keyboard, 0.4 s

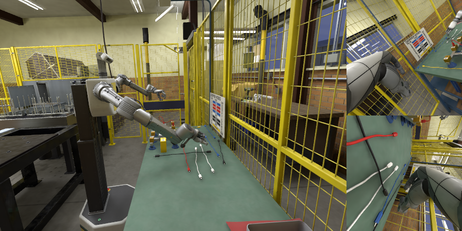R 200 444 1098, 81 58 9, -8 -3 100, 12, tips 16 30 122, 18 71 124, 7 47 80, -11 43 71. L -120 256 1969, 42 88 -24, -76 48 43, 12, tips 16 -30 123, 18 -71 124, 7 -47 80, -11 -44 71. Base. Camera 1369, -1 22 98, 100 4 0

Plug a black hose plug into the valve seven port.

R> d15 f33 w1 L> x1
